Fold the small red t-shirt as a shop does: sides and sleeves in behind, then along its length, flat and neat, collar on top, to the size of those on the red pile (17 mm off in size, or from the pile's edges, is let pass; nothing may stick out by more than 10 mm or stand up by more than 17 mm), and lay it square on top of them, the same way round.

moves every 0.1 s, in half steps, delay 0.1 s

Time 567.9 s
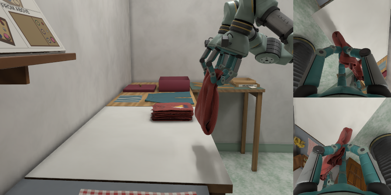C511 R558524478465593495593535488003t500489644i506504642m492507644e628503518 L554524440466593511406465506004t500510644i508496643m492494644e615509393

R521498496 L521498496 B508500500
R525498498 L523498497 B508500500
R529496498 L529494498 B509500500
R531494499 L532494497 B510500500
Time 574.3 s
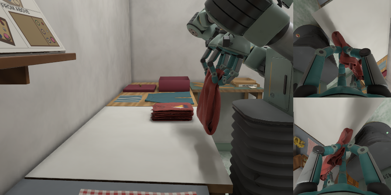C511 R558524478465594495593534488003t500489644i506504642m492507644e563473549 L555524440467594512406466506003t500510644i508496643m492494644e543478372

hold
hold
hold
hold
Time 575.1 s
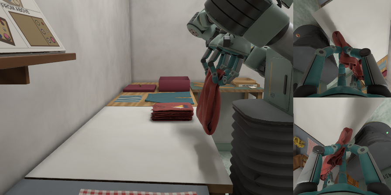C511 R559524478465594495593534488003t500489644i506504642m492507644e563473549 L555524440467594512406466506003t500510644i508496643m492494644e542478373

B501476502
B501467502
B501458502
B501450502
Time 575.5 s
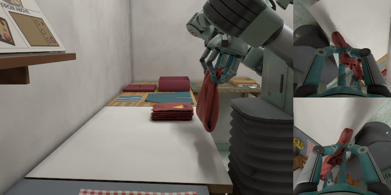C511 R559524487465594495593534488003t500489644i506504642m492507644e563473557 L556524449467594512406466506003t500510644i508496643m492494644e543478380

B501443503
Li480511485 B501437503
B501432504
B502428504
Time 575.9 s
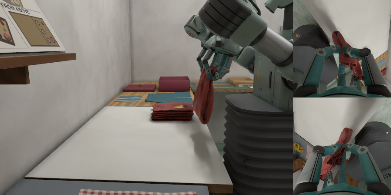C511 R561524510465594495593534489003t500489644i506504642m492507644e564473577 L558524471467594512406466505003t500510644i508496643m492494644e545478401

B502425504
B502424504
B502423504
B502425504
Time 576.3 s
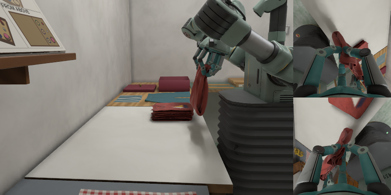C511 R562524539465594494593534490003t500489644i506504642m492507644e564473606 L559524501467594511406466504003t500510644i508496643m492494644e548478429

B502427504
B501431504
B501435504
B501442503
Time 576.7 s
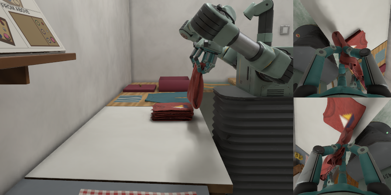C511 R563524570465593493594534491003t500489644i506504642m492507644e565473640 L561524532467594510406466503003t500510644i508496643m492494644e551478463

B501449503
B501457502
B501465502
B501474501
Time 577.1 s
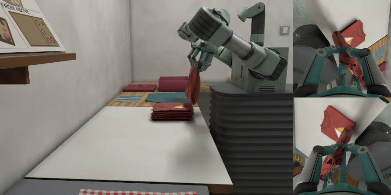C511 R564524586465593493594534492003t500489644i506504642m492507644e565473654 L562524548466594510406466502003t500510644i508496643m492494644e552478477

B500484501
hold
hold
hold
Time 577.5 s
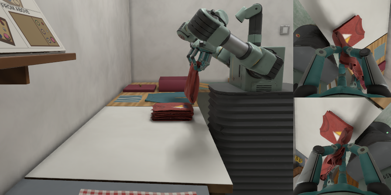C511 R564524591465593493594534492003t500489644i506504642m492507644e565472661 L562524553466594510406466502003t500510644i508496643m492494644e553478484

hold
hold
hold
hold
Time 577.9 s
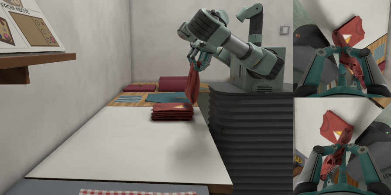C511 R564524591465594493594534492003t500489644i506504642m492507644e565473661 L562524553467594510406466502003t500510644i508496643m492494644e553478484

hold
hold
hold
hold
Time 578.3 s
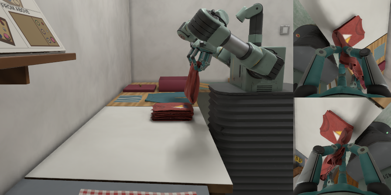C511 R564524591465594493594534492003t500489644i506504642m492507644e565473661 L562524553466594510406466502003t500510644i508496643m492494644e553478484

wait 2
R504502502499500497500 L504502502501500498500
R503506503 L505506502502500496500
R503510503498498495500 L505512504501500494500
R502512505497498492500 L506514507501500492500
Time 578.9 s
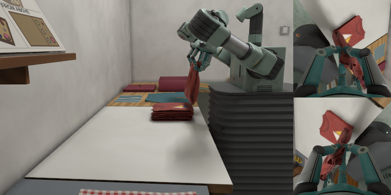C511 R564524591466594493594534492003t500489644i506504642m492507644e565473662 L562524553467594511406467502003t500510644i508496643m492494644e552479484

R502516505498498490500 L504516506502500490500
R502516505496498489500 L504518506502500490500
R502518505496496489500 L503518503503500488500
R503518503496496489500 L501520503503500488500
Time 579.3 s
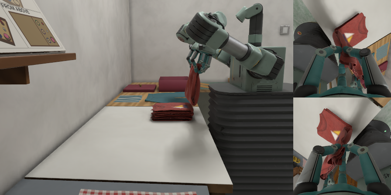C511 R564527592470595492595529492003t500489644i506504642m492507644e564477664 L563527554472595511404471502003t500510644i508496643m492494644e551482485

R498520504497496488500 L497520503504500486500
R493520501497498488500 L490520502503500488500
R480520500498498486500 L480520500502500486500
R471520500498498486500 L471520500501502487500
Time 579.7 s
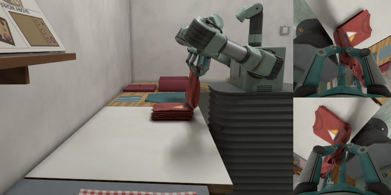C511 R564531592477597489597522494003t500489644i506504642m492507644e561484666 L562531554479597513402478501003t500510644i508496643m492494644e548488484

R462520501498498486500 L462520501502502486500
R460522502496498485500 L460520502502502486500
R460522502498498486500 L460520502501502487500
R462522503497498488500 L462520501500502489500
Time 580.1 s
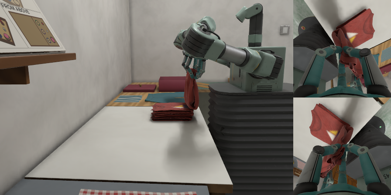C511 R559534592484598488599515495003t500489644i506504642m492507644e560489667 L558534554486598514401485502003t500510644i508496643m492494644e547494482

R464520502499498488500 L467520501500502489500
R466520502500500491500 L469520501500502489500e489548500
R469520501500500489500 L469520501500500489500
R469518501500500491500 L469520501500502491500
